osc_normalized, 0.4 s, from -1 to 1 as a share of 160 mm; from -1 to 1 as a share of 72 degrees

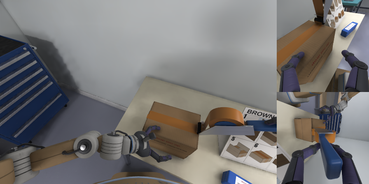R 263 -436 354, 29 85 -44, 16 41 90, 15, tips 0 -13 144, 0 19 148. L 264 -105 198, 23 -80 -56, -97 -25 -4, 106, tips 0 62 146, 0 -61 147. Base. Head 0 50. Camera 89 -3 737, 64 0 -77, 0 -100 0

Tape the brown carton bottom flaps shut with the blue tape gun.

[-0.039, -0.101, -0.093, 0.022, -0.012, 0.001, 0.99, 0.000, -0.011, 0.010, 0.000, 0.000, 0.000, 0.000, 0.000, 0.000, 0.000, 0.000, 0.000, -0.45, 0.000, 0.000, 0.000, 0.000, 0.005, -0.007, 0.000, 0.000, 0.000, 0.000, 0.000]
